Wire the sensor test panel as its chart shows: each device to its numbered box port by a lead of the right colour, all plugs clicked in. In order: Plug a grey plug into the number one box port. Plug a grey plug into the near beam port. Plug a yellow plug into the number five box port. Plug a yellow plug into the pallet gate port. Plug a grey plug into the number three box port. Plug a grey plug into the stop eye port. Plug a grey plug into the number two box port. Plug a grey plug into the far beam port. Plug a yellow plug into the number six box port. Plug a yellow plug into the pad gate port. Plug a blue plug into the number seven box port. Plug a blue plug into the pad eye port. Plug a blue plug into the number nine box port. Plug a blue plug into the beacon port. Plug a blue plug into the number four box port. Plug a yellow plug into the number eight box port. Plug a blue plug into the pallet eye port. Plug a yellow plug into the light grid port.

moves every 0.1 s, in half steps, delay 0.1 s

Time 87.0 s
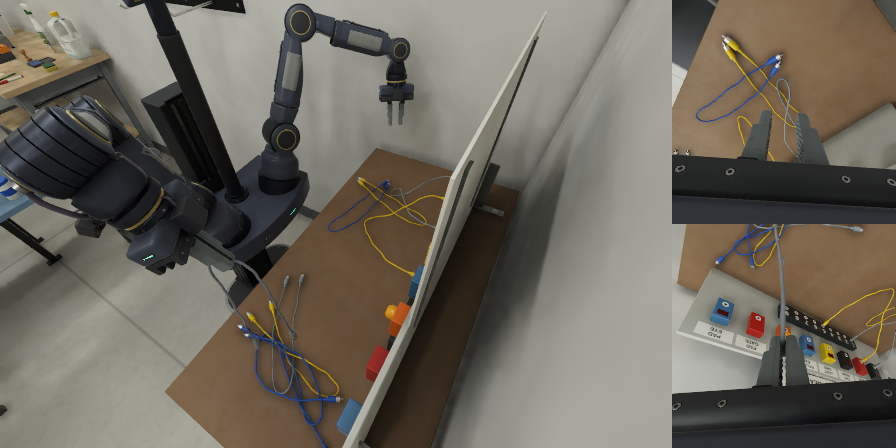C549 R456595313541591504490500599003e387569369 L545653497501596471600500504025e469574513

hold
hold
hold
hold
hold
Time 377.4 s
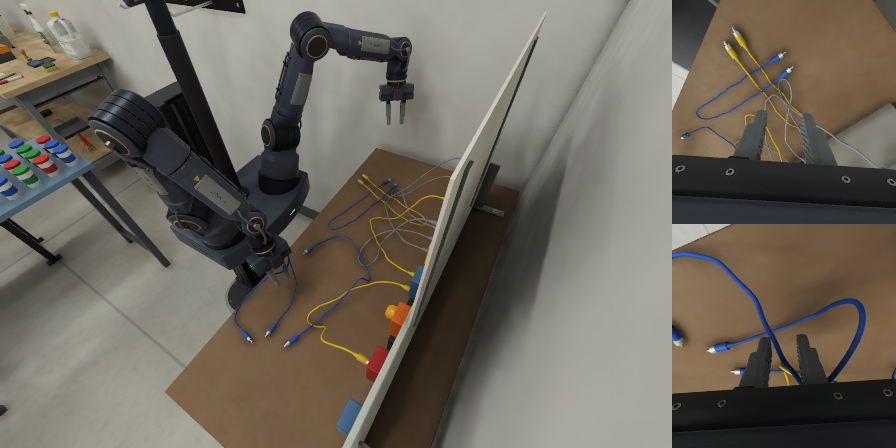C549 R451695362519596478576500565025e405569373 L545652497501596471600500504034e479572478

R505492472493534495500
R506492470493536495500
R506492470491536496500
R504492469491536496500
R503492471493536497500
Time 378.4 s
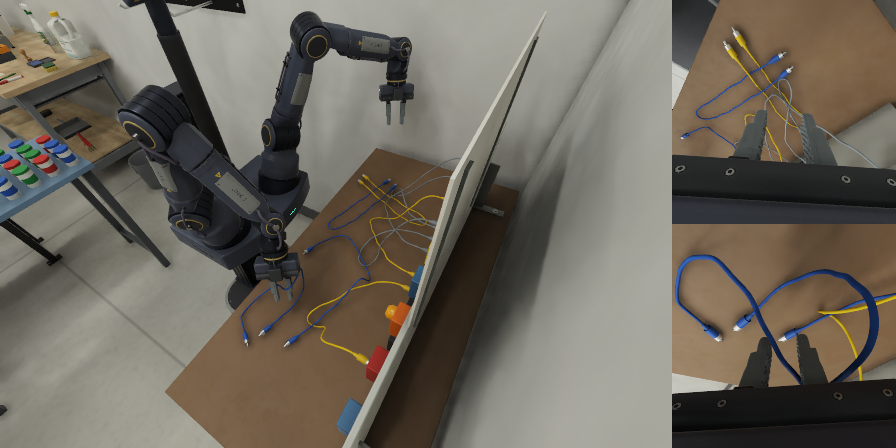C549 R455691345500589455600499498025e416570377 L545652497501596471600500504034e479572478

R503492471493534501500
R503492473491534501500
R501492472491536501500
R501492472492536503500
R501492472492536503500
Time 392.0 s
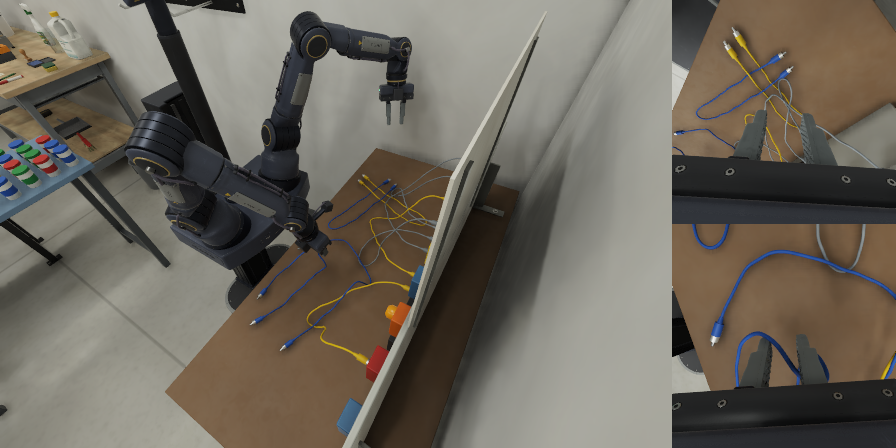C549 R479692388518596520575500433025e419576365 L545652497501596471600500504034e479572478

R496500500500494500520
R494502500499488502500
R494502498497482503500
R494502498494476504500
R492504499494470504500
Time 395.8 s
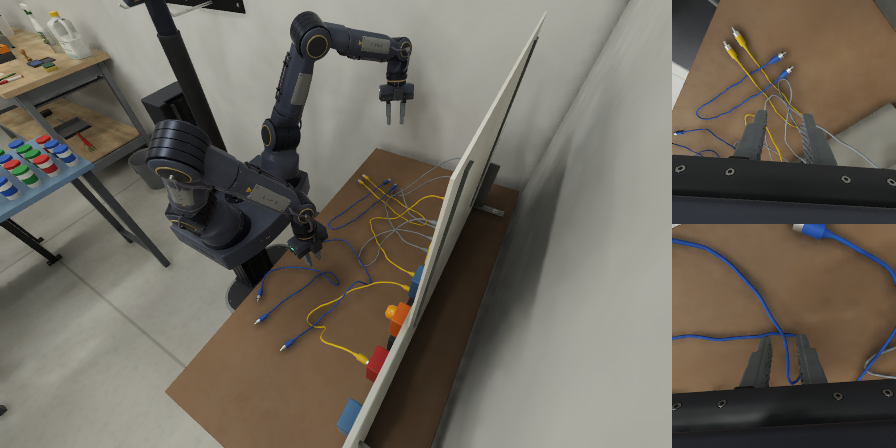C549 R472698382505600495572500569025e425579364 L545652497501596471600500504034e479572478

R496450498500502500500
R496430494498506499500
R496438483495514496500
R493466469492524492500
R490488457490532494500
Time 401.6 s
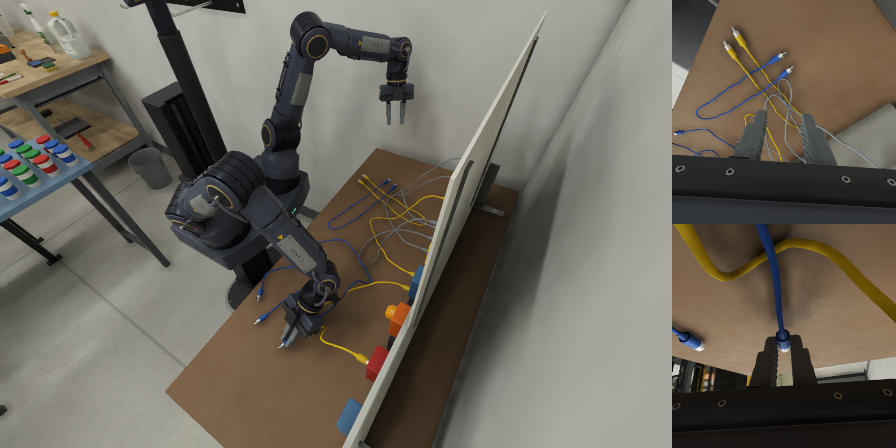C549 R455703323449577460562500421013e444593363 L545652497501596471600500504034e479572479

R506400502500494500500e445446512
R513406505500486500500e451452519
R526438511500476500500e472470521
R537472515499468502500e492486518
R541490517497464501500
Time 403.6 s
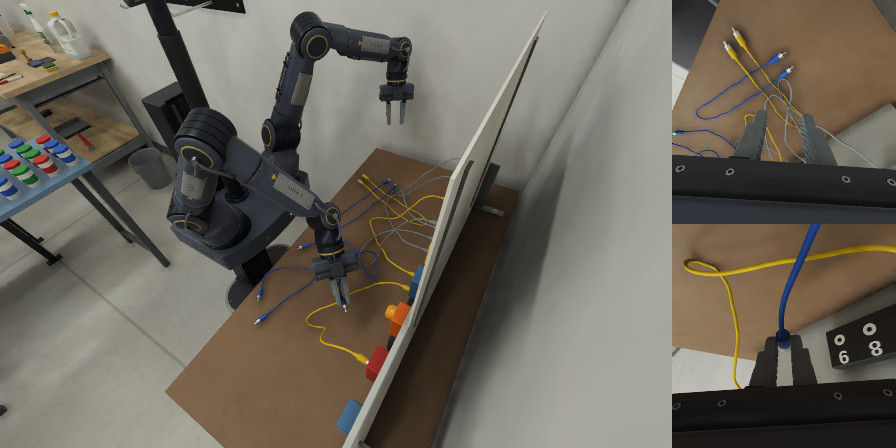C549 R499686342524577440593500538013e435580374 L545652497501596471600500504034e479572478

R541512521501464498500e508508490
R540512523501462498500e509510489
R542510524500462500500
R542508524500462500500
R542510524501462498500
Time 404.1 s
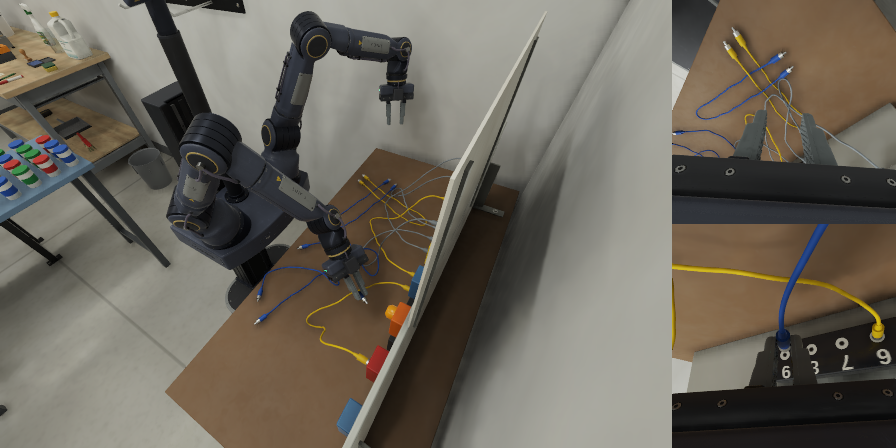C549 R511689347542577451576500565013e437582372 L545653497501596471600500504034e479572478

R540510523501464498500
R544512520498466499500
R547514511498470499500
R548516494500480500500
R550514479
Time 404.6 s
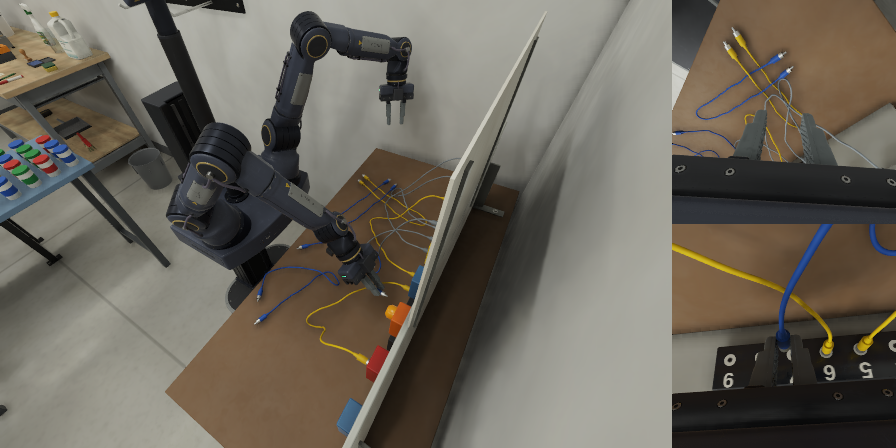C549 R525694350554576465554501584013e442587370 L545652497501596471600500504034e479572478

R540508476501498498500
R530500480
R515498489
hold
hold
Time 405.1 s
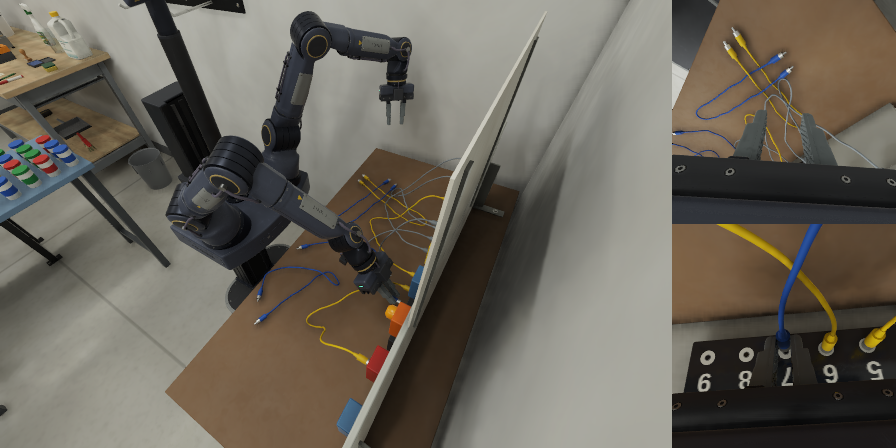C549 R531694346555576465553500585013e446592368 L545652497501596471600500504034e479572479

hold
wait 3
R502498496
R507498494502498501500
R509500493
R510500491
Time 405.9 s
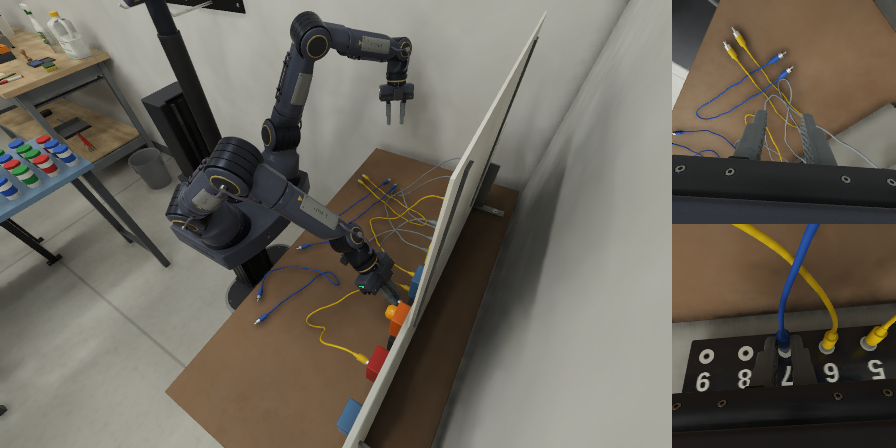C549 R533694345555577467553499585013e446593367 L545652497501596471600500504034e479572479

R512498492
R513498490
R516498487
R519498486
hold
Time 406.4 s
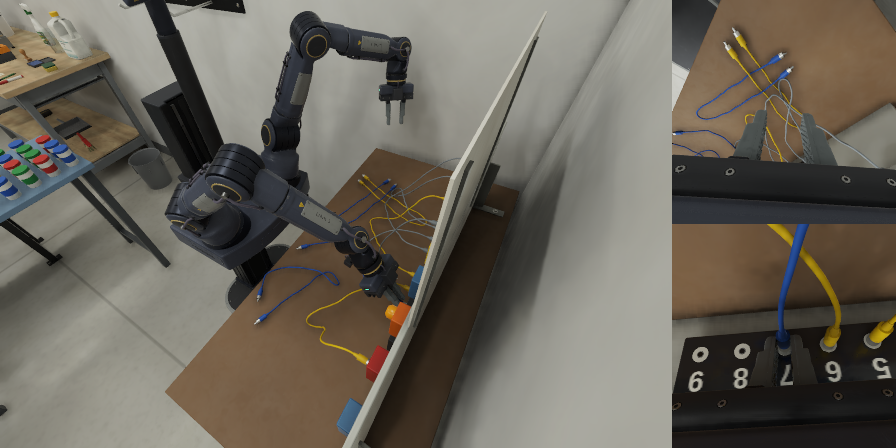C549 R535695344554578467552500585013e447595365 L545652497501596471600500504034e479572478

hold
R504496495
R499496497497500497500
R496496500
R492496503
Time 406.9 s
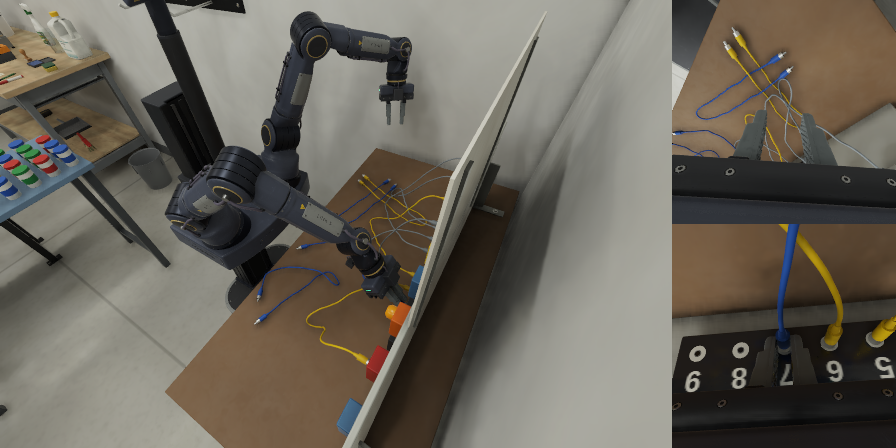C549 R535695344554577467552500585013e447594366 L545653497501596471600500504034e479572478

hold
hold
hold
hold
R492498503500500500512
hold
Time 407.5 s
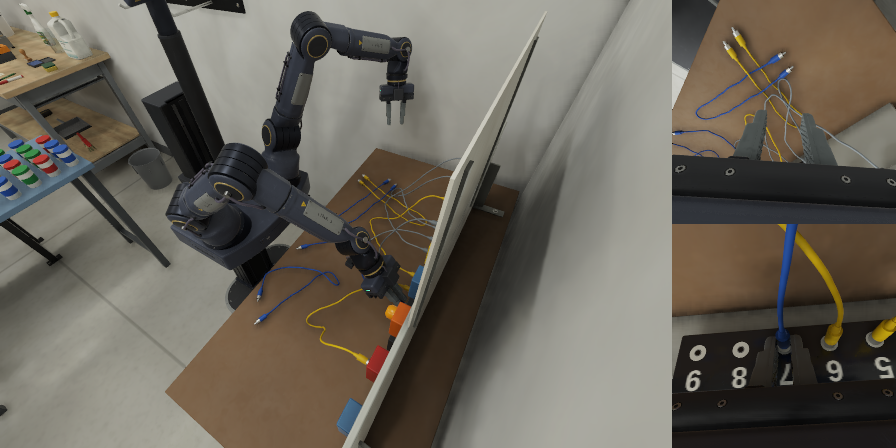C549 R535695344555576466552500585013e447594366 L545653497501596471600500504034e479572479

hold
hold
hold
R492492503
R481480509
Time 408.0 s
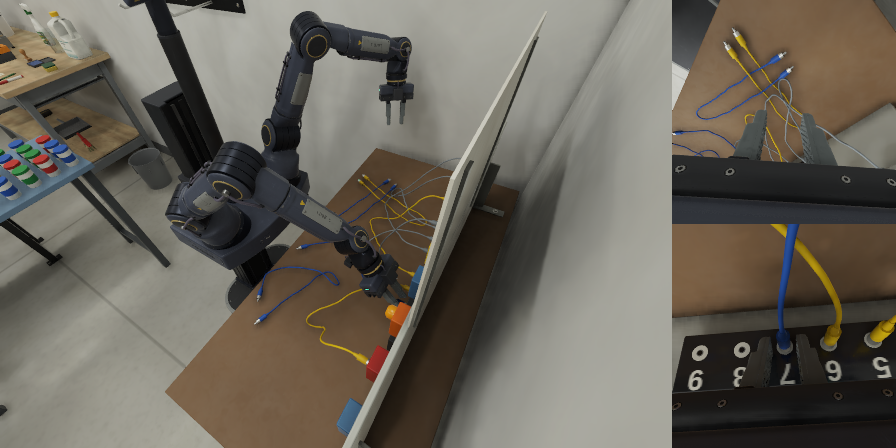C549 R534694344555576466552500585025e446593367 L545653497501596471600500504034e479572479

R460468524
R434460540
R422462548500508500500
R422472548500518500500
R437488541502528501500
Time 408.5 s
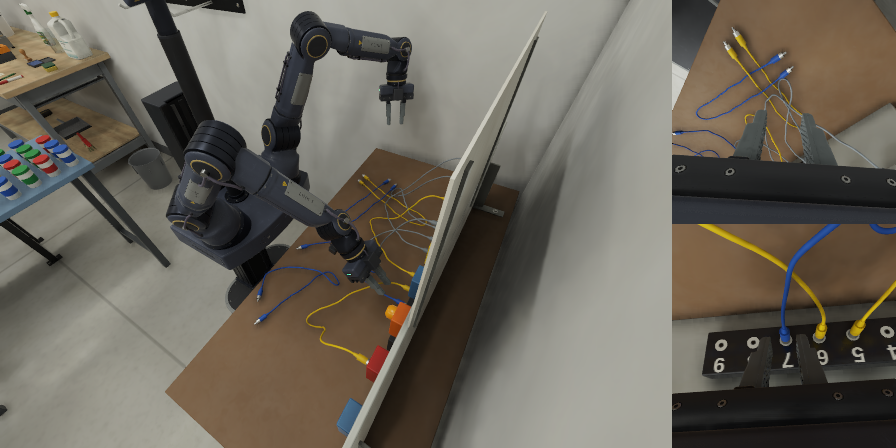C549 R518685355553576463557500582025e435581373 L545652497501596471600500504034e479572479

R452498532502536501500
R461506525499538502500
R464508524499538502500
R465506527500538500500
R465506527500538500500
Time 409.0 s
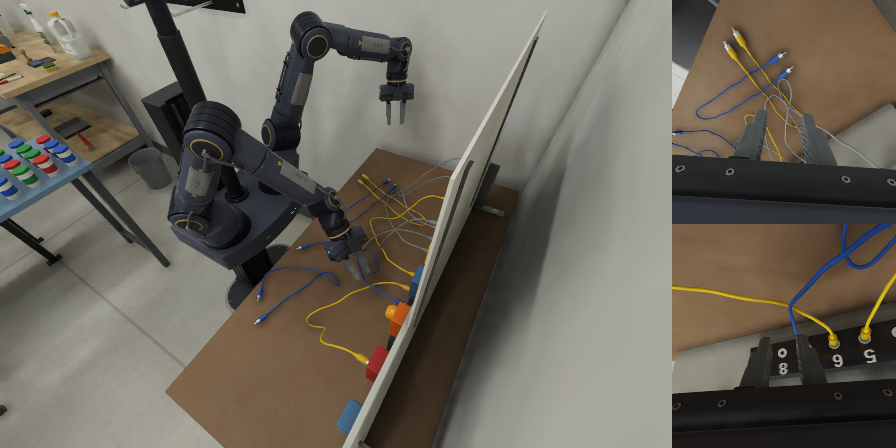C549 R507686363537577447582500557025e438580382 L545653497501596471600500504034e479572478

R464506524501536503500
R464506524502538501500
R463506526500538500500
R464506529500538500500
R463506528500538500500
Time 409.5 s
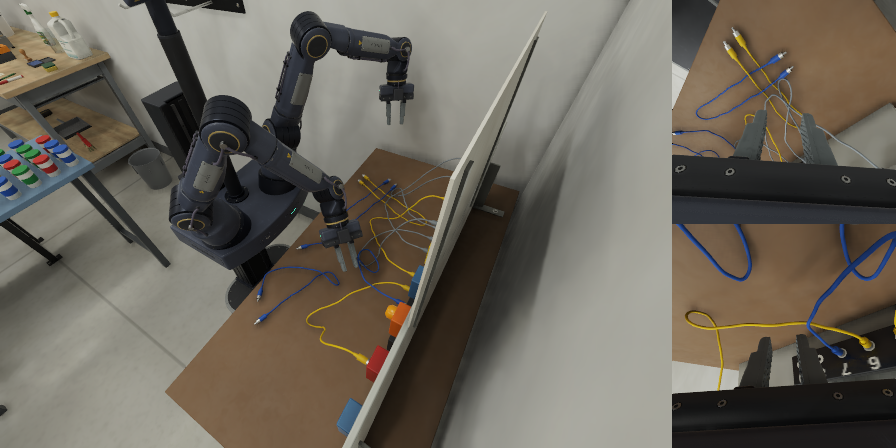C549 R499688369518577439596500528025e442582390 L545653497501596471600500504034e479572478

R463506526500538500500
R464506529500536500500
R464506529502538501500
R463506528502538501500
R462506530500538500500
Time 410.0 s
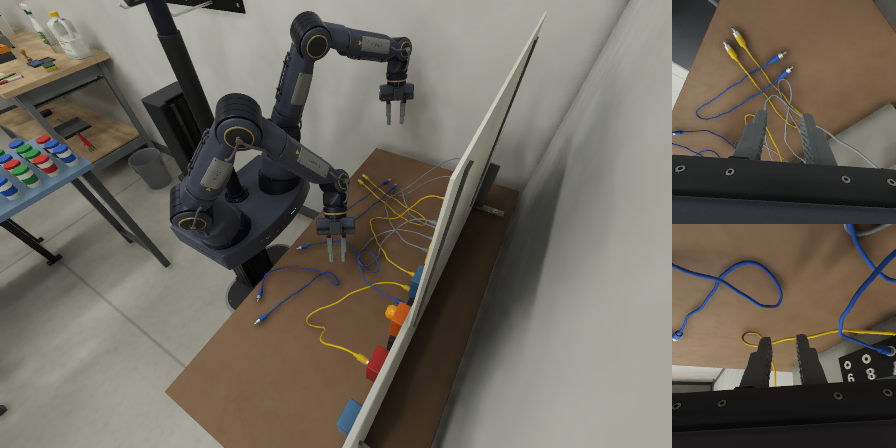C549 R489690378493577437599500489025e446584395 L545653497501596471600500504034e479572478

R462506530500538500500
R464506530500538500500
R464506530500538500500
R464506530500536500500e511512500
R464506530502538501500e510510498
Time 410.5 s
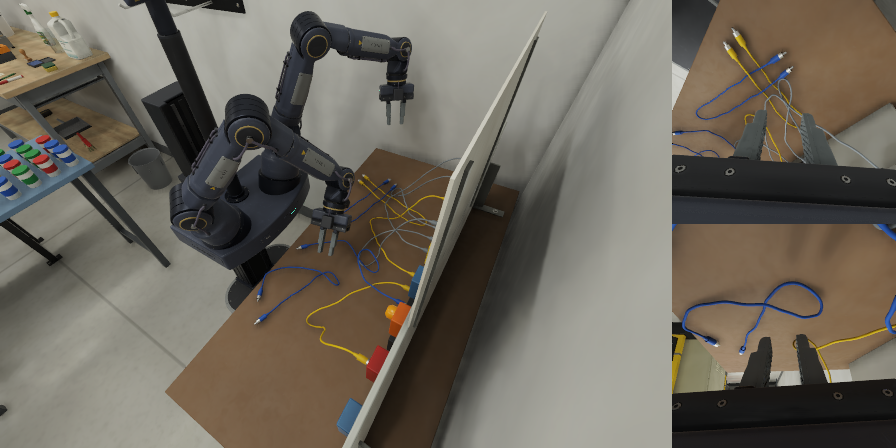C549 R479692387471577443589500455025e449587398 L545653497501596471600500504034e479572478

R464506530502538501500e509508504
R465506533500536500500e505504515
R465506533500536500500e500502530
R465506533500538500500e496500542
R465506533501538498500e492500544
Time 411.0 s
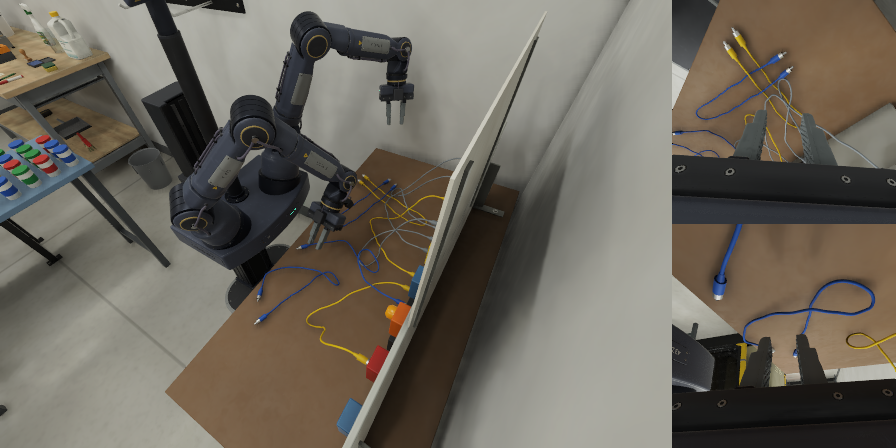C549 R471693395455577456570500429025e449588405 L545653497501596471600500504034e479572478

R465506533501538498500e492500544
R467504532500536500500e494500541
R469506533500536500500e495502539
R470510531500534500500e495504533
R476514522503526499500e499508530
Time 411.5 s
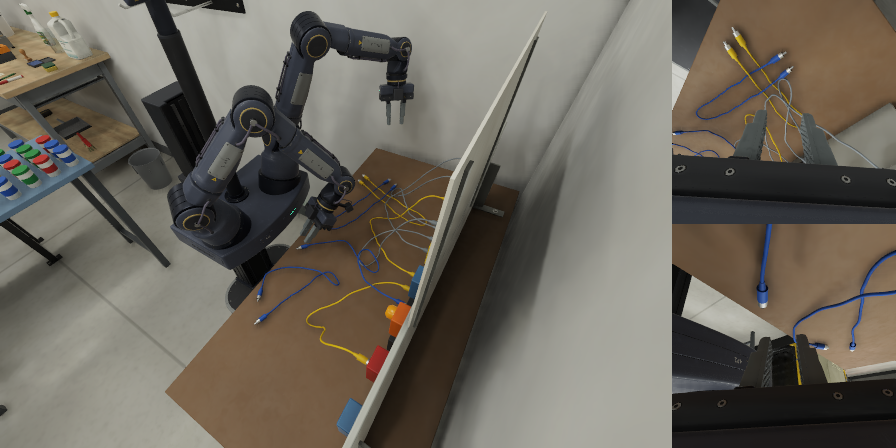C549 R461696405442578476538500408025e447588416 L545653497501596471600500504034e479572478

R483522515503516499500e503514529
R492518508500508500500e506516522
R497508501e504508510
hold
hold
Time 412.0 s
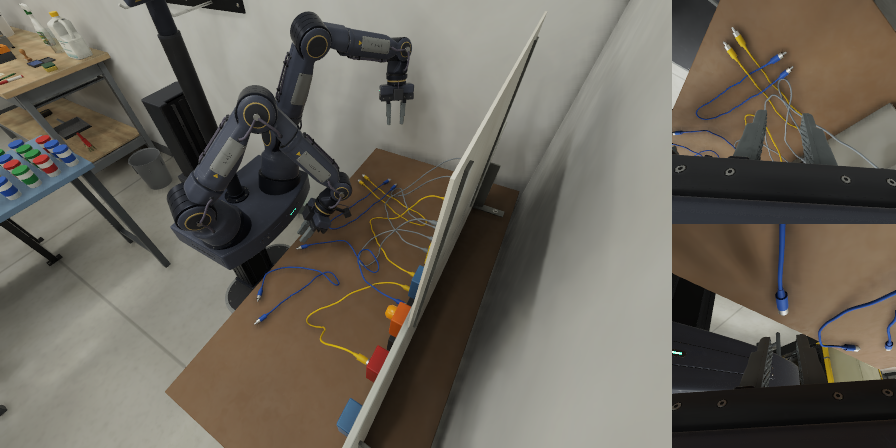C549 R460699407440578481531500405025e448591420 L545652497501596471600500504034e479572478

R496502498
R496518498499500502500e508516516
R496534498e517532533
R497542501499500502500e519540538
R498542499499500502500e518542536
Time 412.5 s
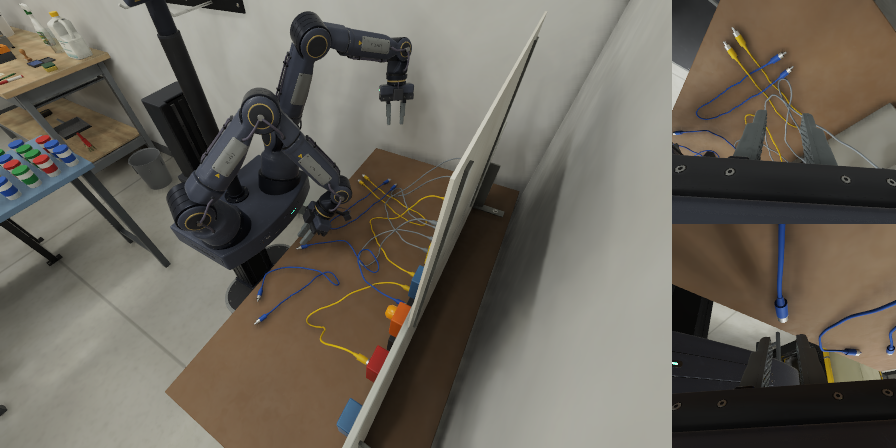C549 R459704407439577481531500405025e451596426 L545652497501596471600500504034e479572478

R496534498e514534530
R498522499e507522520
R498514499e502516516
R498508499e500512515
hold
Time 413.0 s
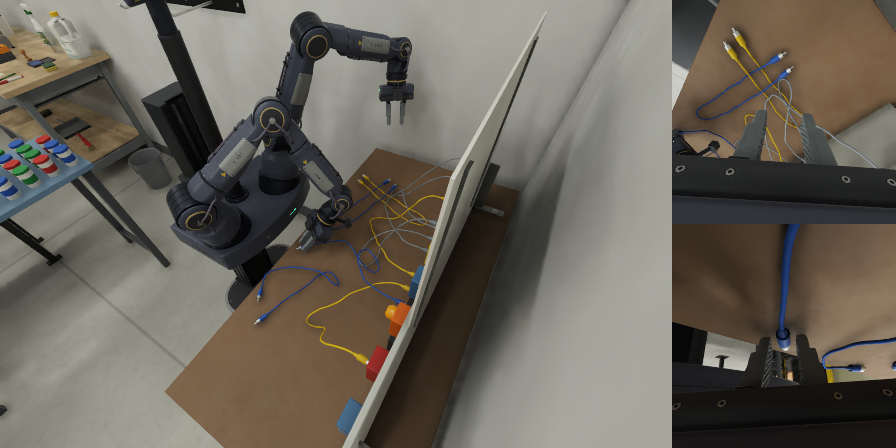C549 R459712407438576480531500405025e453603432 L545652497501596471600500504034e479572478

hold
hold
R498498499500500500475
hold
hold
hold
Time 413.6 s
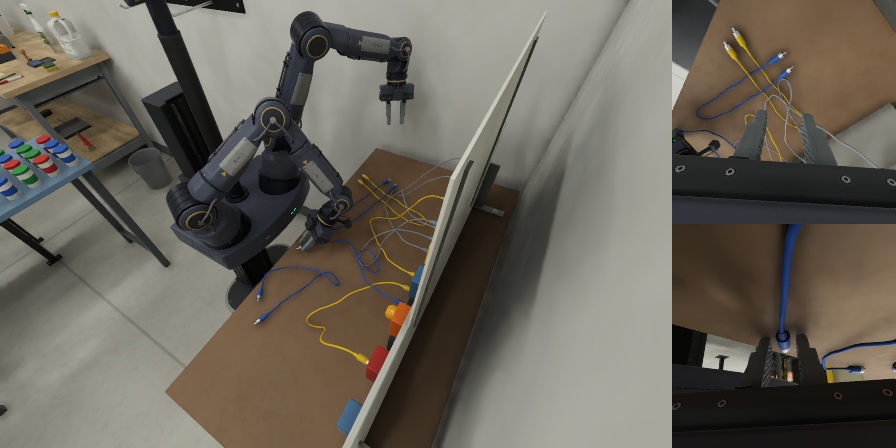C549 R459712407438576480531500405013e453603432 L545653497501596471600500504034e479572478

hold
hold
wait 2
R498480499e486492512
R496458498e474482522
R497434492500494500500
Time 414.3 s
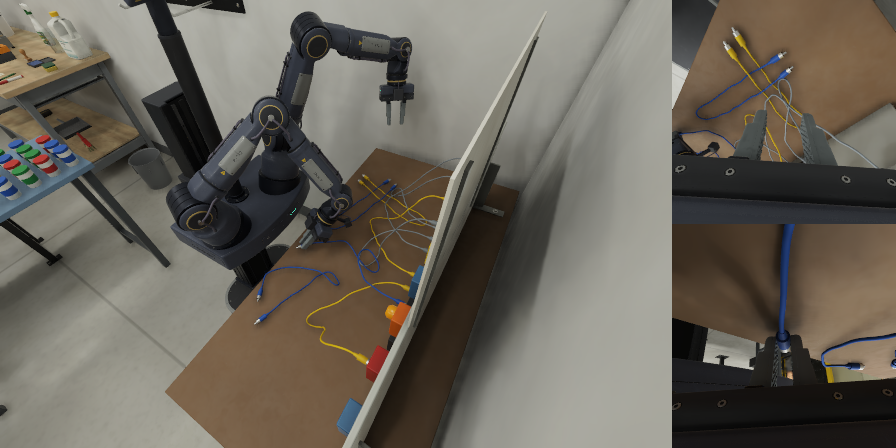C549 R459706407439576480531500405013e450601434 L545652497501596471600500504034e479572478

R497414481500488500500
R497416466500478500500
R496422453500468500500
R495430448497464501500
R496432446497462501500
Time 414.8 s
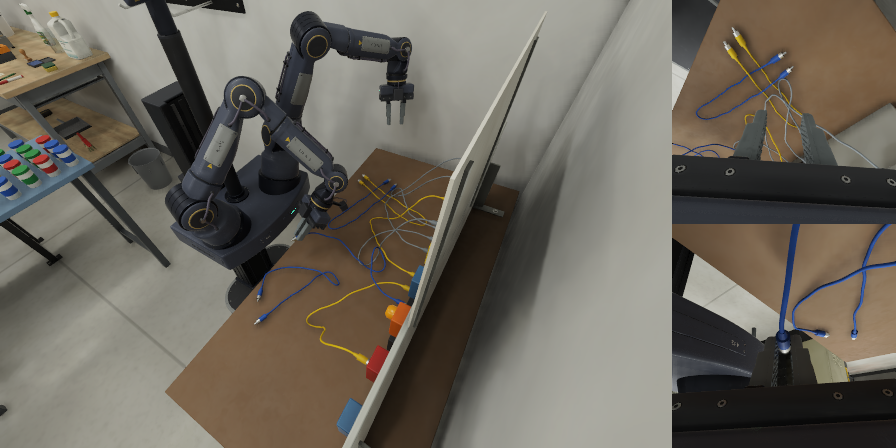C549 R459686397445577467552500414013e437586432 L545653497501596471600500504034e479572478

R498432447499462502500
R498434447500464500500
R498434447498464499500
R498432447498462499500
R499434450500462500500e442460452
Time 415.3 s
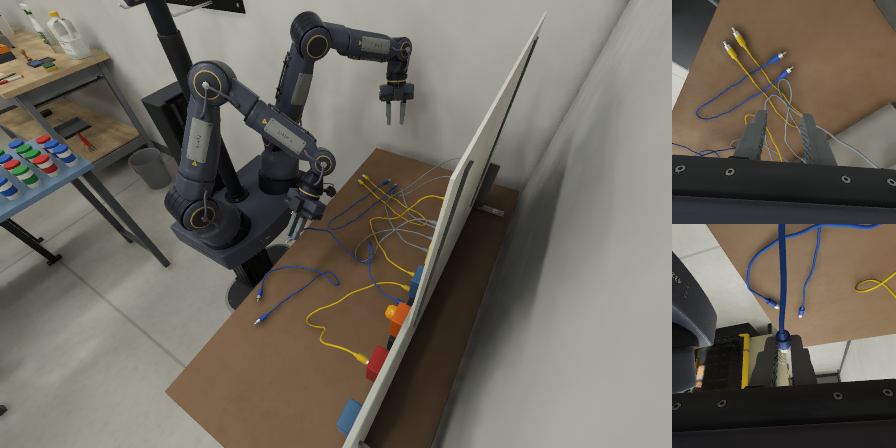C549 R459667383461577449579500438013e421574425 L545653497501596471600500504034e479572478

R500434448499464502500e441462445
R498434447497464501500
R499432450498464499500
R499432450500462500500
R499434450500464500500
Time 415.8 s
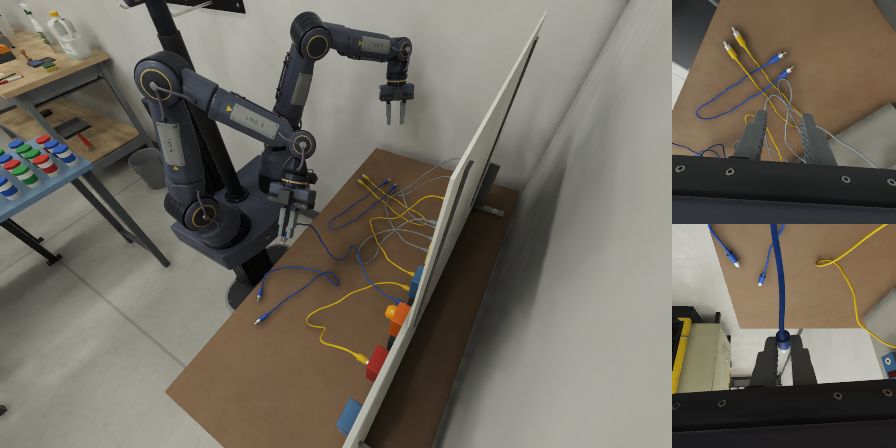C549 R460647367483577438596500473013e403565408 L545652497501596471600500504034e479572478

R500434452498464499500
R500434452498464499500
R498434452498464499500
R499436450499464502500
R503446447499464502500
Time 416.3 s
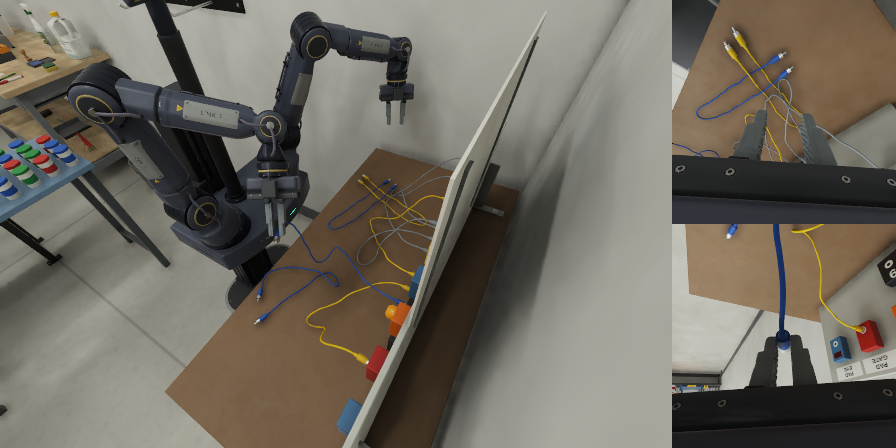C549 R460631355503577436600500505013e383565386 L545652497501596471600500504034e479572478

R507458442498464499500
R509478432498462499500
R512500425498462499500
R518526421500466500500
R523544414500468500500
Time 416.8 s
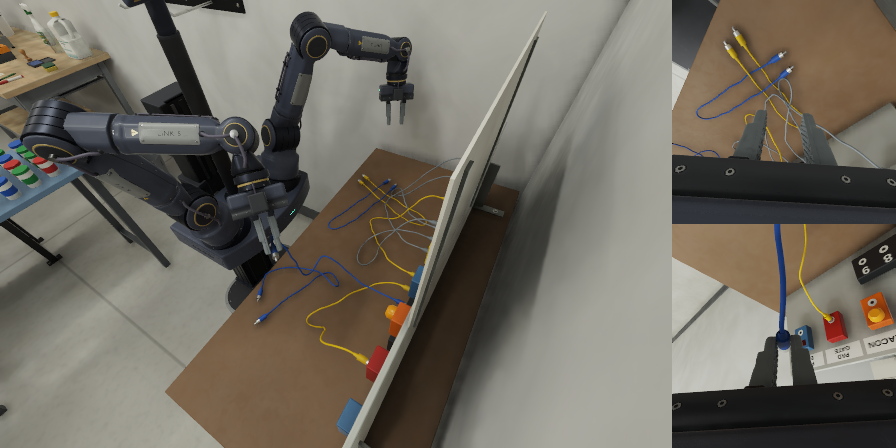C549 R465630333526577442591501541013e372571369 L545652497501596471600500504034e479572478

R524552417501470498500
R520556420501470498500
R516548429501474498500
R515540437499478497500
R516536442499480497500
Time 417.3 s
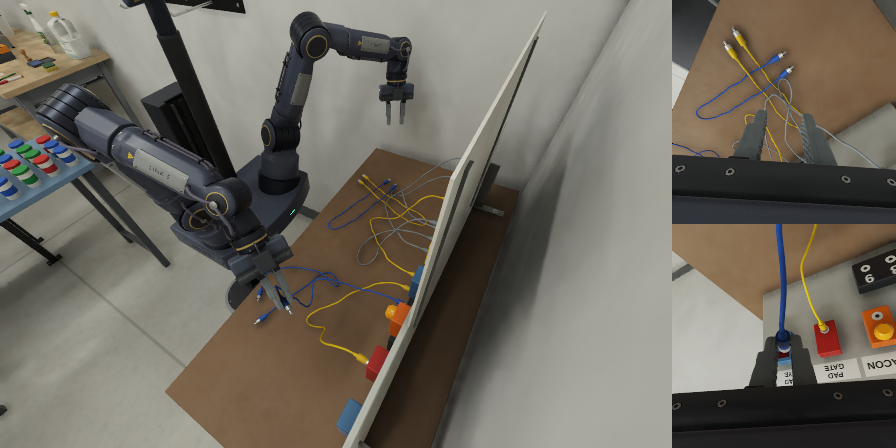C549 R470642315539577449579500561013e383566379 L545652497501596471600500504034e479572478

R516538442500480500500e569498496
R516540442500480500500e562506476
R516540442501480498500e548514457
R514540441501478498500e540520445
R515540443501478498500e535524441
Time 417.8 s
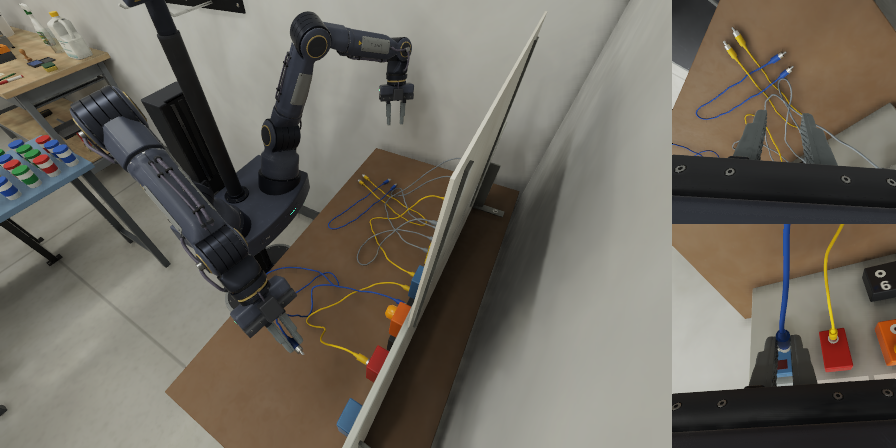C549 R474654296549577459564500577013e398568371 L545652497501596471600500504034e479572478

R520542441501480498500e534530434
R527544435501480498500e530540422
R533538440501482498500e530542428
R543524455e538536451
R545512469
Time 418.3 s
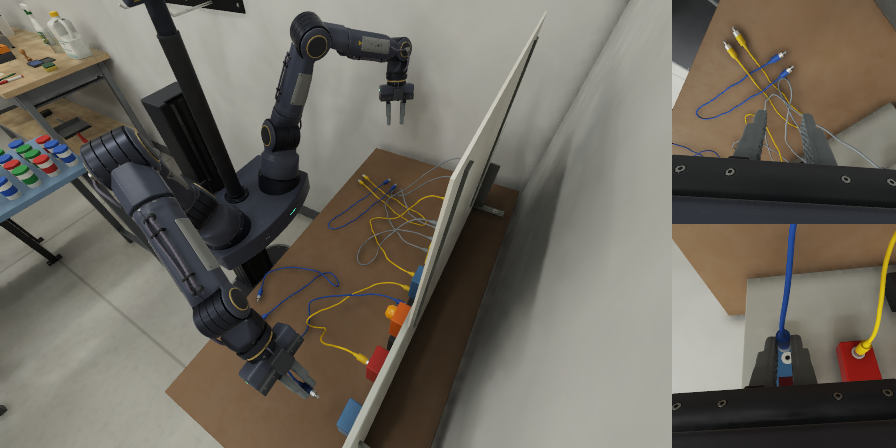C549 R482663282555576466552500585013e407578354 L545652497501596471600500504034e479572478

R539504479500500500500
R525500487
R509498495
hold
hold
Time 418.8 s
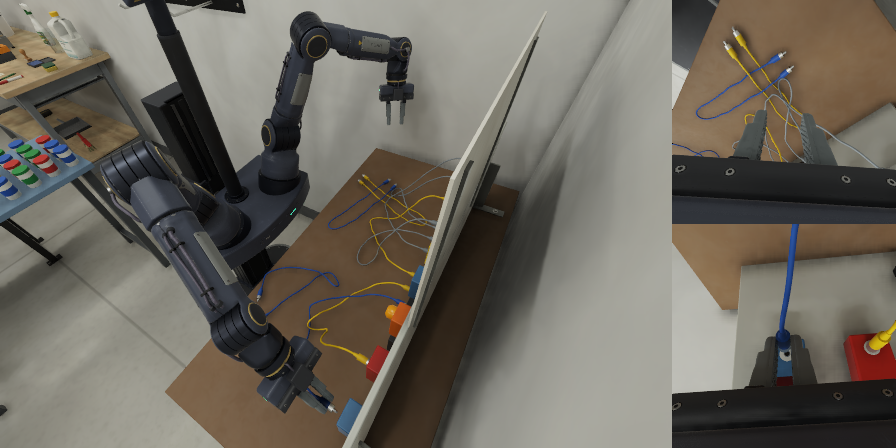C549 R488664278555576466552500585013e412581351 L545652497501596471600500504034e479572479

hold
R508498497
R518498494498498499500
R518498494
R513498495
R512498492
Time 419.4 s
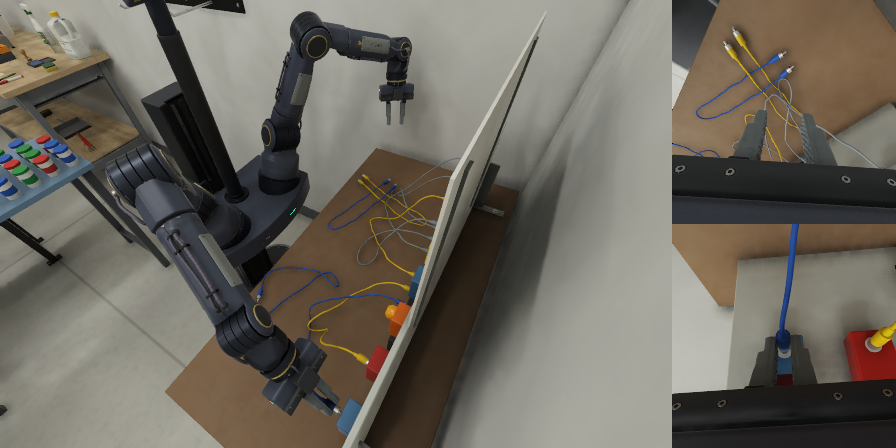C549 R491664277555576466552501586013e415582351 L545652497501596471600500504034e479572478

R515498491501500498500
R520498489
R522498488
hold
hold
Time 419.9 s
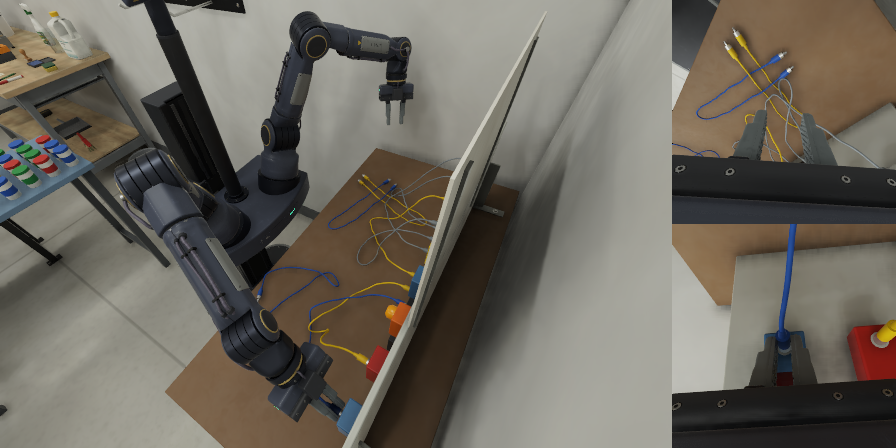C549 R494664275554577467552500586013e418584349 L545652497501596471600500504034e479572478

R508496497
R503496499
R499496502
R497496503
R496496505
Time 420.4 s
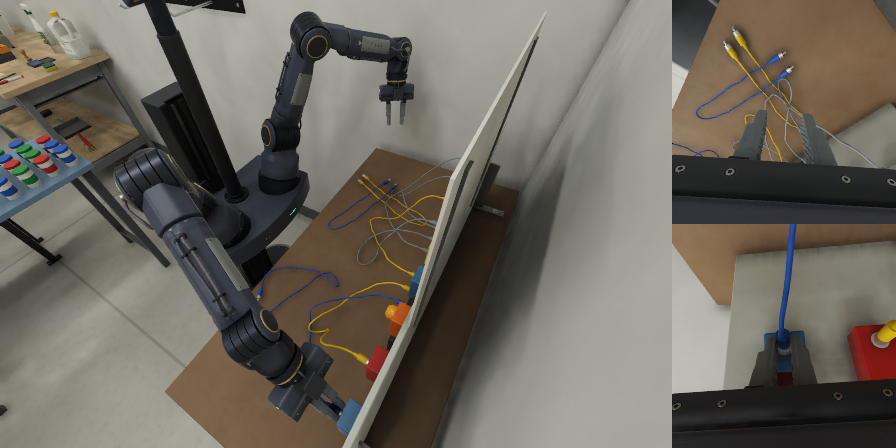C549 R494664276555576466552500585013e417584350 L545652497501596471600500504034e479572478

hold
hold
R498496504500498500512
hold
hold
R497498503
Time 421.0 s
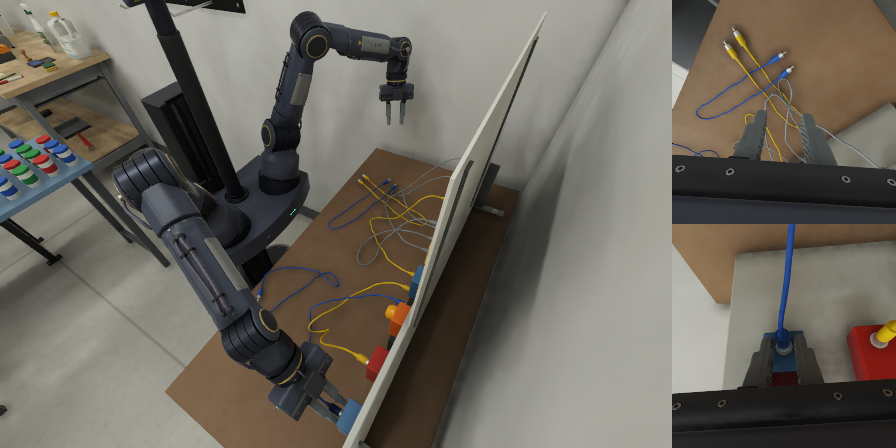C549 R493663276556576467551500586025e416583350 L545652497501596471600500504034e479572479

R494492504
R489476506
R469464517
R442458535
R427470550502506501500
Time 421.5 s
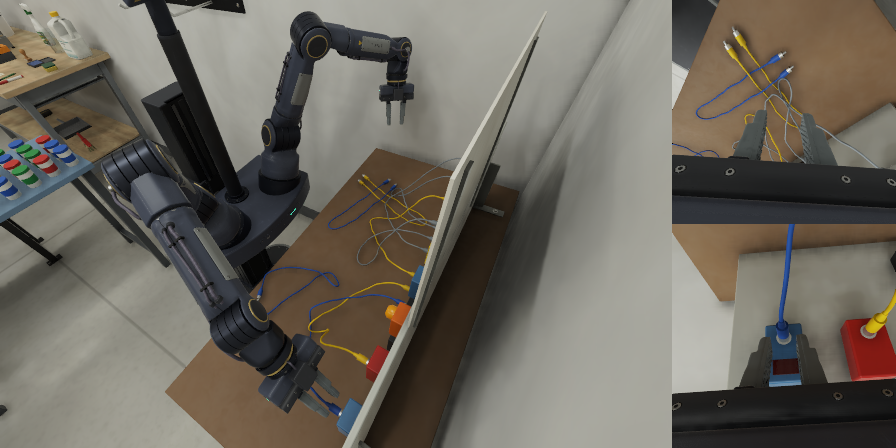C549 R485656281555576466552500585025e409578354 L545652497501596471600500504034e479572479

R424490564501514503500
R431514573503522503500
R437532580506528507500
R442544582508532508500
R447548580506534507500e512480561
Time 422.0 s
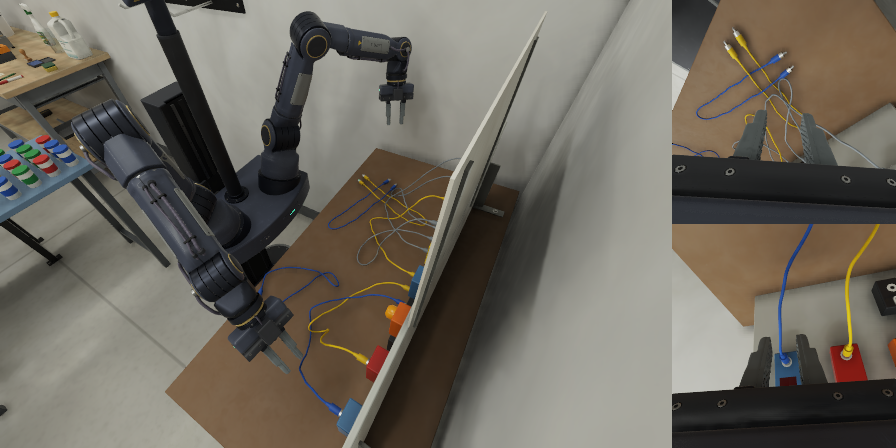C549 R469662300545579459569499573025e399569370 L545652497501596471600500504034e479572478

R447548580506536507500e526484569
R447546582507534505500e544488581
R446544584507534505500e555494592
R446542579507534505500e556502590
R445546581507536505500e554508589
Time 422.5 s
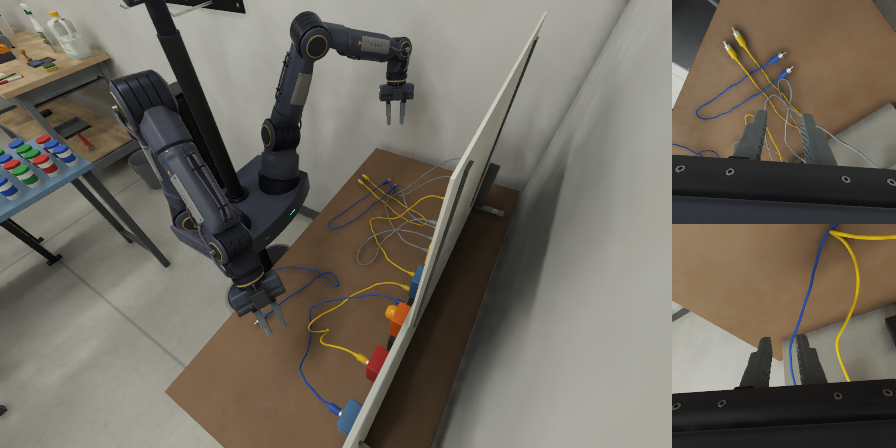C549 R453676324524584452590499544025e410566392 L545652497501596471600500504034e479572478

R445546581508536506500e547514585
R446544579509534504500e541518578
R445546581508534501500e535520573
R446546584508534501500e529522566
R445546585510534502500
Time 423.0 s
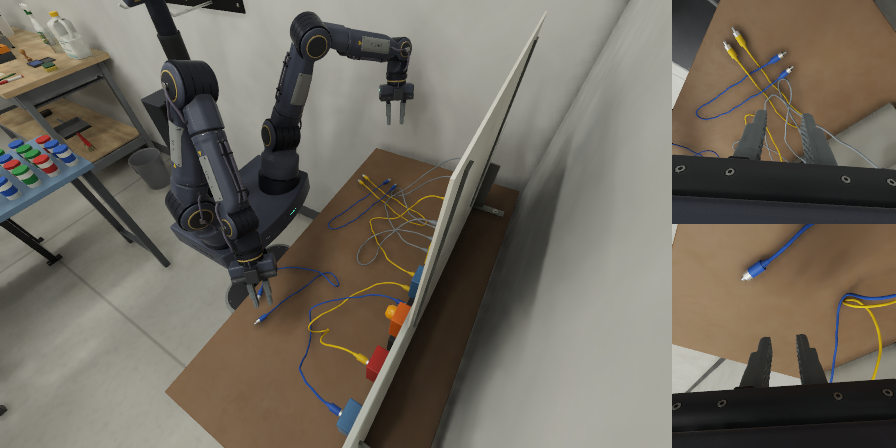C549 R439688347506588453599500512025e421571414 L545652497501596471600500504034e479572478

R450546579510532502500
R452546573509530499500
R464542556507522499500
R477536536504512500500
R489524515504506502500
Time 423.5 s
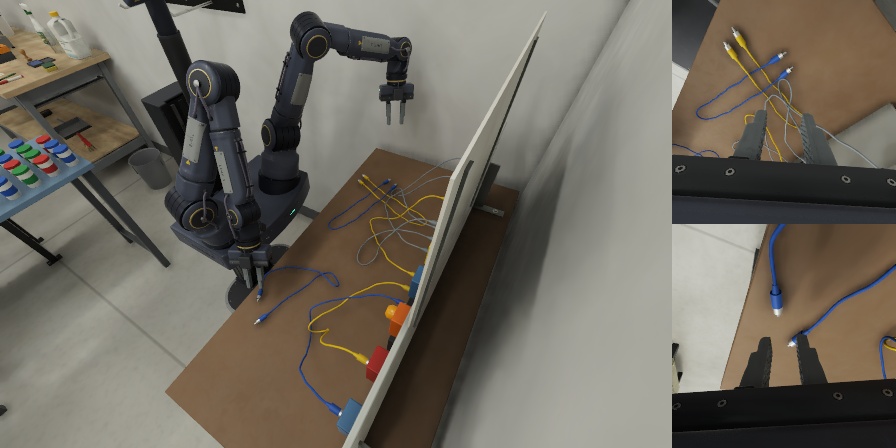C549 R429700362496590457600500491025e428577424 L545653497501596471600500504034e479572478

R494512504
hold
hold
hold
R500518500
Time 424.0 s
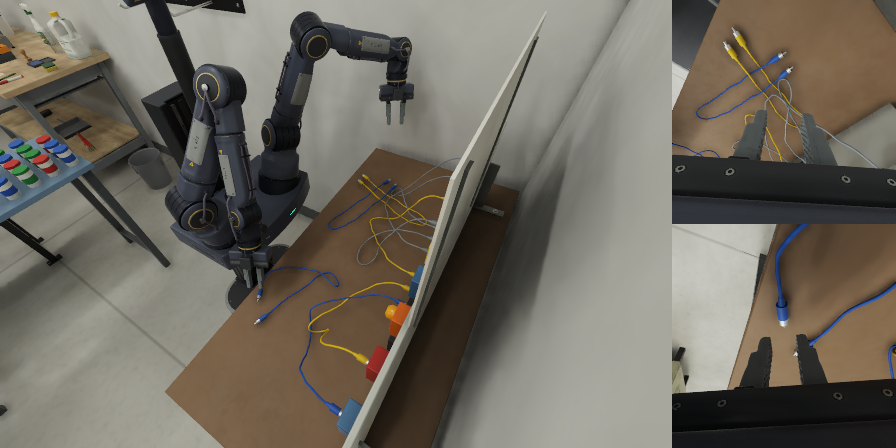C549 R429701362496591458600500490025e430578423 L545652497501596471600500504034e479572478

R500534500
R498542499501498498500
R498540499
R496532500
R497522501
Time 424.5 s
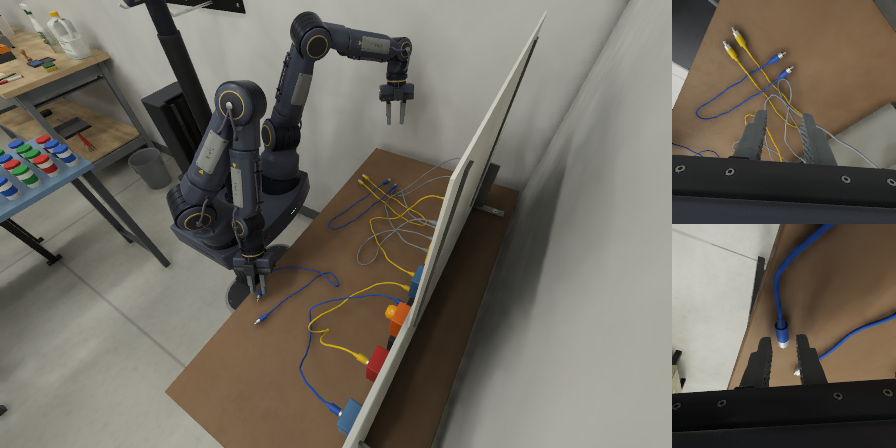C549 R429710362496591458600500491025e444585414 L545652497501596471600500504034e479572478

R497512501
R498506499
hold
hold
R498498499500500500475
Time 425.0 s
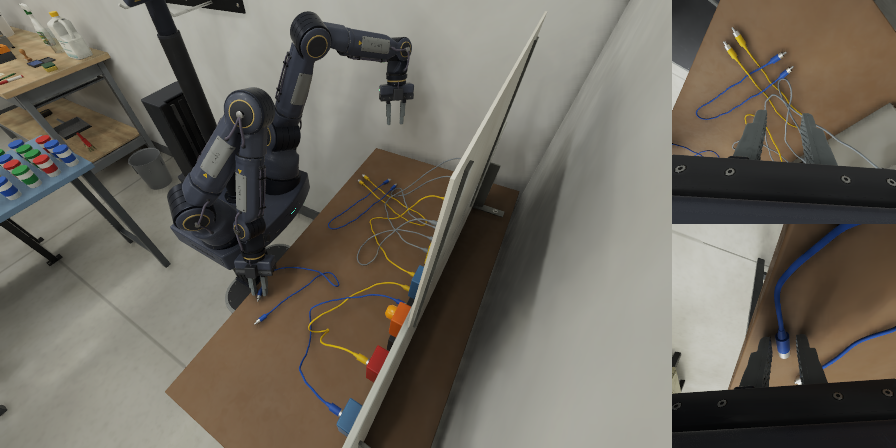C549 R429712362497591458600500491025e447587412 L545652497501596471600500504034e479572478

hold
hold
hold
hold
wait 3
R498480499
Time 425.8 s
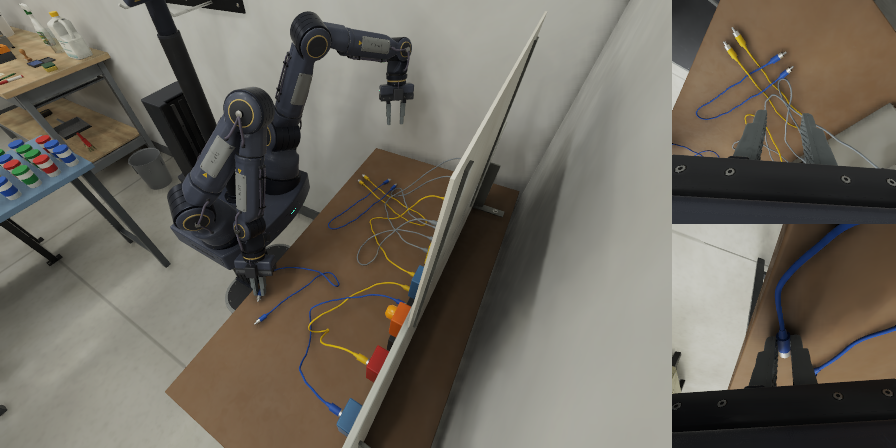C549 R429712362497591458600500491013e446587412 L545653497501596471600500504034e479572478

R506460496500498500500
R529448488500488500500
R555442477498476499500
R574452468498468499500
R586466464498464499500
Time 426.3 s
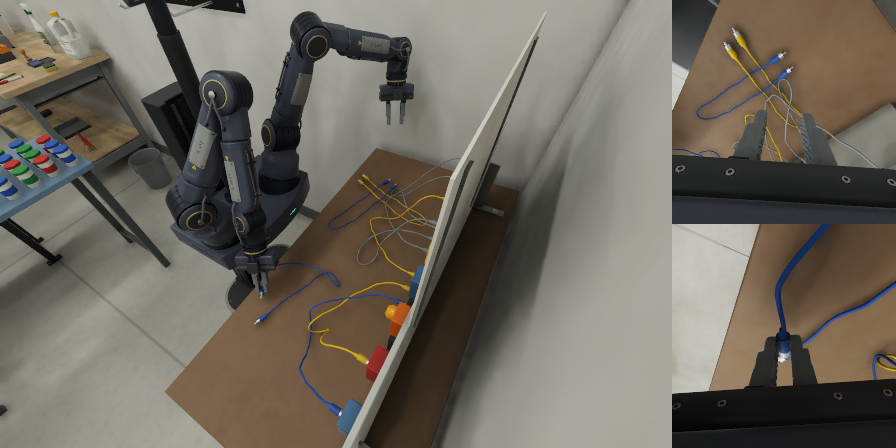C549 R438700359502591458600499504013e431577417 L545652497501596471600500504034e479572478

R591472462498462499500
R589472463500462500500
R588470465500462500500
R588472465499462497500
R588472465499462497500
